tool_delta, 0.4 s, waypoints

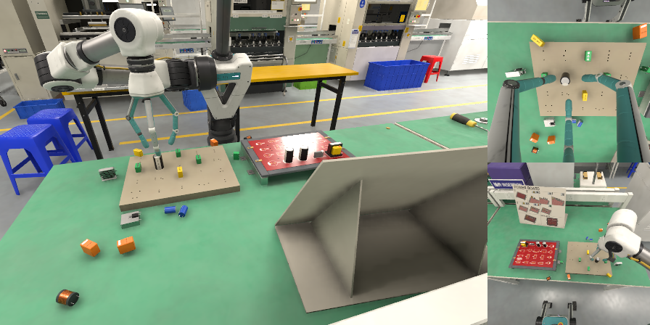R -241 325 616, 1 100 -1, 97 -1 -24, 63, tips 0 -37 200, 33 19 199, -33 19 199. Base. Camera 398, 0 53 85, 100 0 0

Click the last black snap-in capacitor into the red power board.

R497490512501500500500t500501500i500500500m501500500 B500500500
